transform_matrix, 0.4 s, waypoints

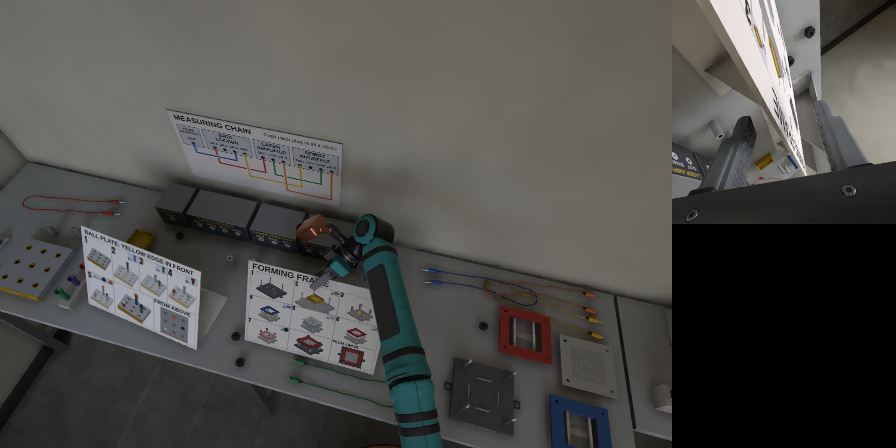R 645 217 257, -22 66 -72, -84 25 48, 50. Base. Camera 136 198 1268, 57 -3 -82, -4 -100 1
matrix: -0.499 -0.839 -0.215 0.645 -0.706 0.250 0.662 0.217 -0.502 0.482 -0.718 0.257; gripper: 0.050
base: 0.000 0.000 0.000

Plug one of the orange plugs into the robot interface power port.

matrix: -0.591 -0.803 -0.076 0.670 -0.675 0.441 0.591 0.152 -0.441 0.401 -0.803 0.292; gripper: 0.047
